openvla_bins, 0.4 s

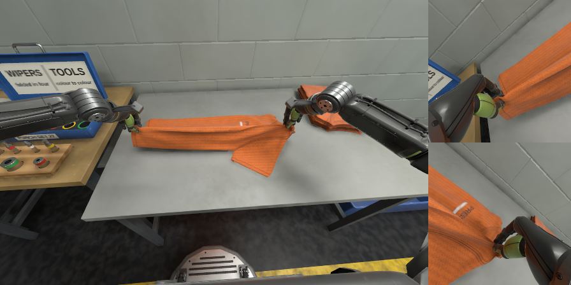R 296 -77 626, -1 63 77, -6 -77 63, 0, tips 16 38 126, 20 53 126, 9 52 127, -13 47 121, -28 49 109. L -299 -49 598, 0 63 77, 7 77 -63, 0, tips 15 -43 122, 22 -55 126, 4 -54 125, -12 -47 122, -28 -49 109. Base. Head -3 48. Camera 1323, 0 -67 -74

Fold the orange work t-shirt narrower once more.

126 81 128 137 128 126 0 128 128 128 128 128 128 128 128 128 128 128 128 128 128 128 126 81 128 136 128 128 0 128 128 128 128 128 128 128 128 128 128 128 128 128 128 128 128 128 128 128 128
